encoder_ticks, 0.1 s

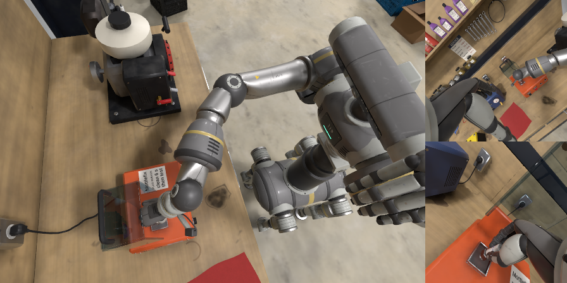R joints 113 -1 -98 61 -116 70 -112, 741 103 155, 3 -2 -100, 100 1 3, 7, tips 13 28 105, 18 48 105, 3 48 106, -10 42 102, -23 43 92. L joints 21 137 56 97 -50 95 -136, 384 197 574, 0 0 -100, -100 0 0, 81, tips 13 10 103, 18 -89 104, 3 -89 105, -11 -90 102, -24 -88 86. Torso joints 213. Camera 632 211 837, -15 -42 -90, -97 25 5
3333,2038,931,2740,726,2842,773,7,13,28,105,18,48,105,3,48,106,-10,42,102,-23,43,92,2284,3609,2685,3155,1476,3134,499,81,13,10,103,18,-89,104,3,-89,105,-11,-90,102,-24,-88,86,213

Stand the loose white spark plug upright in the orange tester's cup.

3328,2038,927,2743,720,2838,780,0,13,38,103,18,43,104,4,44,104,-10,42,102,-23,43,92,2284,3609,2685,3155,1476,3134,499,81,13,10,103,18,-89,104,3,-89,105,-11,-90,102,-24,-88,86,213
